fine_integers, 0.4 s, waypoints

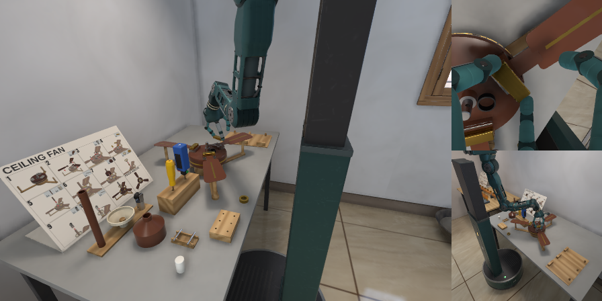R 326 -328 890, -16 -30 -94, -99 -2 17, 70, tips 0 -42 153, 43 25 153, -33 19 154. Base. Camera -65 596 1249, 34 -85 -41, -93 -36 -3
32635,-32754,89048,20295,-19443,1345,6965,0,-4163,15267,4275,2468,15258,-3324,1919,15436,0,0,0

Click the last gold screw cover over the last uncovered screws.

32445,-32408,88159,19677,-19974,1058,5475,0,-3078,15063,4339,2447,15264,-2198,1262,15172,-11,-3,-6
